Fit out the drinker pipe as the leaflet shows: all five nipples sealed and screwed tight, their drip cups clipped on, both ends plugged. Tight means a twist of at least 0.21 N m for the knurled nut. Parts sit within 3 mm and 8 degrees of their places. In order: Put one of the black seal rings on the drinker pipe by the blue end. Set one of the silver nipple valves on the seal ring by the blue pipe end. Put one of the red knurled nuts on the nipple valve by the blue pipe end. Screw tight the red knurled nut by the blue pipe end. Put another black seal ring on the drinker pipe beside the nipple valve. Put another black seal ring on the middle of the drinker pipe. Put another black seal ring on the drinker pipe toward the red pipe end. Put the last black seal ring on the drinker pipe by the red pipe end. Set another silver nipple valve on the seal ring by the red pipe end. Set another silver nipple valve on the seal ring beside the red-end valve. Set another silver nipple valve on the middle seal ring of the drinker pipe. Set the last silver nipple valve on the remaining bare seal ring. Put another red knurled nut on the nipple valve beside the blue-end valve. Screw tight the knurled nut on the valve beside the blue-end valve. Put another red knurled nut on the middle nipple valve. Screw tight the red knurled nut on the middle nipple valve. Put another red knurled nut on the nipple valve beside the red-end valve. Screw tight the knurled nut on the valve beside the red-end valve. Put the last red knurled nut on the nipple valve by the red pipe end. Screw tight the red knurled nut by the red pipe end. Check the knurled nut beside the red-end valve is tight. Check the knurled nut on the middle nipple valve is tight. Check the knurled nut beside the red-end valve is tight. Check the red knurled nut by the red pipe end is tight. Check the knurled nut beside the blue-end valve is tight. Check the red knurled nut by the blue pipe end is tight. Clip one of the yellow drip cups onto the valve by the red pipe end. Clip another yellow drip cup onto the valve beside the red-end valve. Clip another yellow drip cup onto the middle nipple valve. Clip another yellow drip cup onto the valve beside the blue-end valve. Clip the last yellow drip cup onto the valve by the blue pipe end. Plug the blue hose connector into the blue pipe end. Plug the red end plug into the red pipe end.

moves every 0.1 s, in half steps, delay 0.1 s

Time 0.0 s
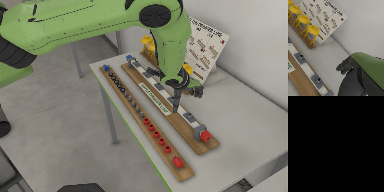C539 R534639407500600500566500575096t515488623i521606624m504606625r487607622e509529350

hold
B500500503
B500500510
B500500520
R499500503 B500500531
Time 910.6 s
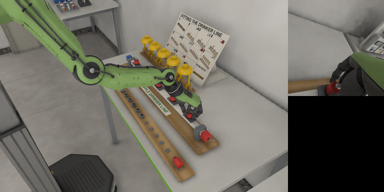C539 R542673426500600502598501482016t514530623i526562625m504561624r490543556e454598402

R500498500513516496500
R500500500513516496500
R500500500511514496500
R500500500510512497500
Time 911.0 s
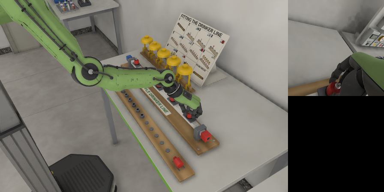C539 R543673426503599511596500472016t512530623i526561625m504562624r490543556e453598401

R501500502508508498500
R501500502506506498500t510536483i494480491m501481491
hold
hold
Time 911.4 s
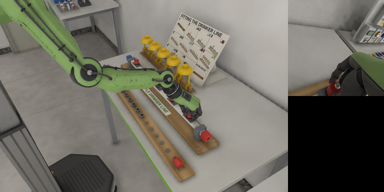C539 R543673426505599515594500466016t511530623i526561625m504562624r490543556e453598400

Rt508528489i496484493m502485493
Rt503510497i498495498m501495498
Rt500499500i500501500m500501500
Rt499498500i499502500m499502500
Rt500498500i500503500m499504500
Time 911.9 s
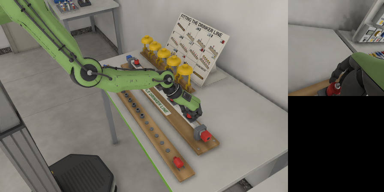C539 R543673426505599516594501465020t511528623i526562625m504562624r490543556e453598400

Rt500497500i500504500m499505501
Rt503491500i500512500m501511501r500498504
Rt503492501i498510500m502508501r500499505
Rt503495501m503505500r500499505
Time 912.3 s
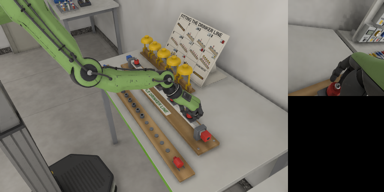C539 R543673426505599516594501465035t512521624i526571625m503571625r490542558e453598400

Rr500499505
Rt501501500i499500500r500499505
Rt501501500r500499504
hold
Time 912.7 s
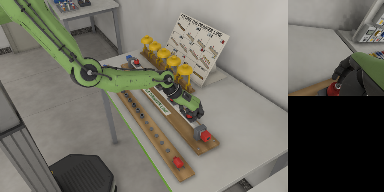C539 R543673426505599516594501465040t514519624i524575625m506574625r490541565e453598400

hold
R500482500496500501500
R499464503492498502500
R499450504489494504500
R496450508485490505500
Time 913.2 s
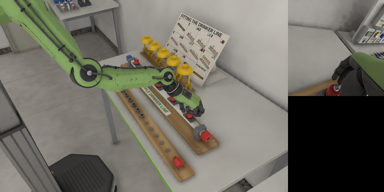C539 R543669426505599514594500466040t515519624i524574625m506574625r490540566e453598399

R489462520483482505500
R483480533485474505500
R481494539487468504500
R484500536486468502500
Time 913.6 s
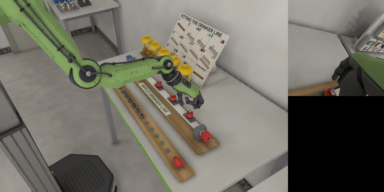C539 R541661429501600503597500477040t515519624i524574625m506574625r490540566e452599399

R484500536488468502500
R483500534487468500500
R483502533487468500500
R483502533487468500500
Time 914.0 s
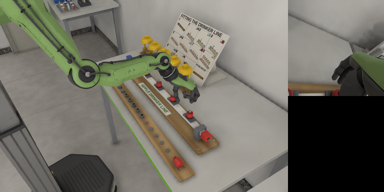C539 R537661436500600494600500500040t515519624i524574625m506574625r490540566e450600401

R483502534487468500500
R483500533489468497500
R483500533489468497500
R480502536489468497500
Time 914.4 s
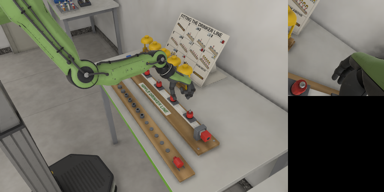C539 R534661442503599485597501523040t515519624i524574625m506574625r490540566e448602404

R477502541491468497500
R474504544492470496500
R474512544497478499500
R478524538503486501500
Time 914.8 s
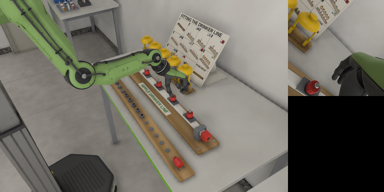C539 R530662449510597479590501544040t515519624i524574625m506574625r490540566e444604407

R487536525
R495536512
R499530503503500501500
R498522501
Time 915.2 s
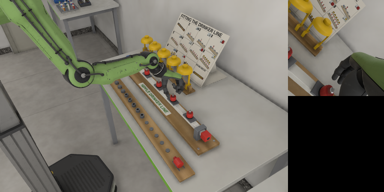C539 R527668454510598481587501550040t515519624i524574625m506574625r490540566e443605411

R498520501
R500516500
R500510500
hold
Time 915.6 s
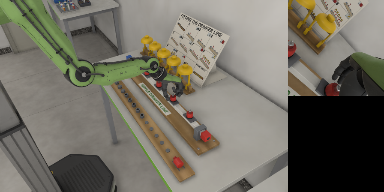C539 R527672454510598482587501550040t515519624i524574625m506574625r490540566e443605412

R500500500500500500500
R500500500
Rt500504500i500496500m500496500
Rt500505500i500495500
Rt500505500i500495500m500496500
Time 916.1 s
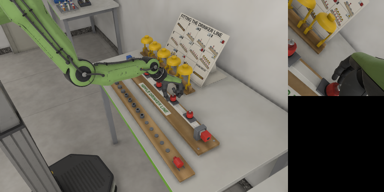C539 R527673454510598482587501550038t515520624i524573625m506573625r490540566e443605412

Rt500504500i500495500m500496500
Rt500504500i500495500m501496500
Rt500504500i500495500m501496500
Rt500499500i500495500m500496500
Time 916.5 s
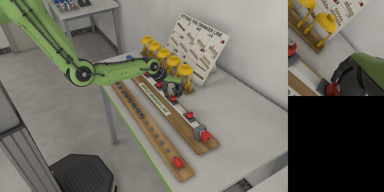C539 R527673454510598482587501550026t515526624i524567625m506567625r490540566e443605412

Rt500499500i500495500m500495500
Ri500500499m500498500
Rt501517496i499493498m500494498r500500499
Rt503533488i498486495m499488494r500500497
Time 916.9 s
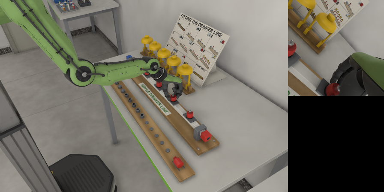C539 R528673455510598482587501550024t515525625i524563626m507563625r490540566e443605412

Rt504536485i497482494m499485493
Rt504528490i497485495m499487494r500500497
Rr500500497
R501498502503504501500
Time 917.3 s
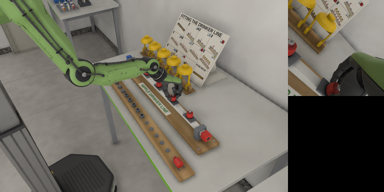C539 R527673454510598482587501550019t514529624i524563625m506563625r490540563e443605412

R500500500505510503500t505530488i498484494r500500497
R502500499508514504500t506534486i498482493m499485493
R501500497508516504500t507537483i497480492m499483492r500501497
R501498497509516503500t508539482m500482491
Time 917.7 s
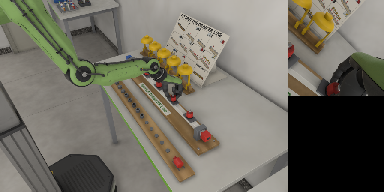C539 R527673455507599485589500545019t513529624i524562625m506563625r490540559e443605412

R501498497509516503500r500501498
R503498497509518503500r500501499
R501498497510518505500
R501498497509518503500t511539481r500501499
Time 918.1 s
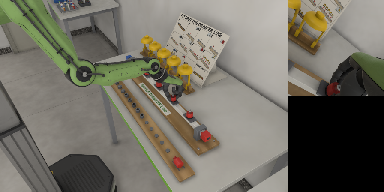C539 R527673454503600491594500535018t511529624i524561625m508563625r490542557e444605412

R501498497511518503500
R501498497511518503500
R501498497511518503500
R501498497511518503500t514539481
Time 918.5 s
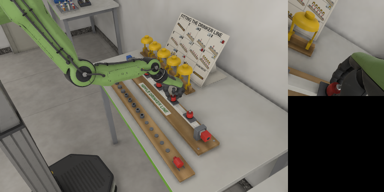C539 R527673454500600498597500523018t510529624i524561625m508563625r490543556e444605411

R501498497511516503500
R502498499511516501500
R502500499511514501500t515539481m497480490
R501500497509512501500
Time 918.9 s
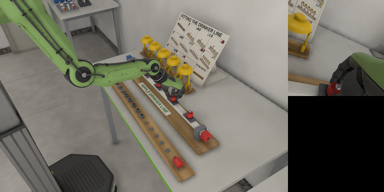C539 R527673454499600506599500512018t510529624i524561625m509564625r490543556e444605410

R501500497507510502500
R501500497504506501500
hold
hold
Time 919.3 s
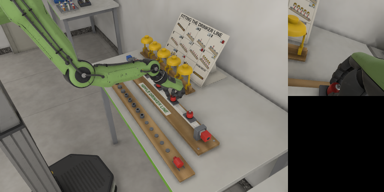C539 R527673455499599511600500506018t516529624i524560625m509563624r490543556e443605409

Rt507530488i497487495m497484493
Rt503511497i499495498m498495498
Rt500499500i500501500m500501500
Rt500498500i500502500m501502500
R499500498t501498500i500503500m501503500
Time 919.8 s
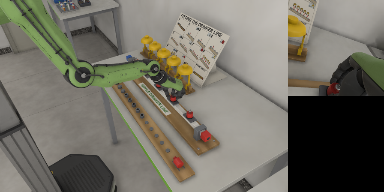C539 R527673455499599511600500506022t515527624i524562625m509565624r490543556e443605409

Rt501497500i500504500m501504500
Rt500492500i500510500m499508501r500498504
Rt499494500m498505501r500497506
Rt499497500m497503501r500498507
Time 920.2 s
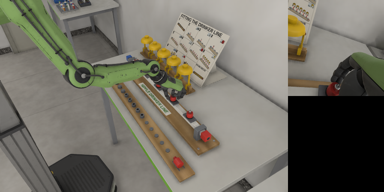C539 R527673454499599511600500505034t516521624i524570625m509571625r490541558e443605409

Rr500500506
Rt500501500
Rr500500502
Rr500500501
hold
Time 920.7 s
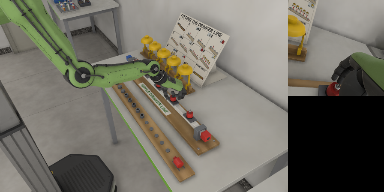C539 R527673454499599511600500505037t515521624i524573625m507573626r490540566e443605409

hold
R501500502494492500500
R499500504487482500500
R499498504482476497500
R499498504482474497500
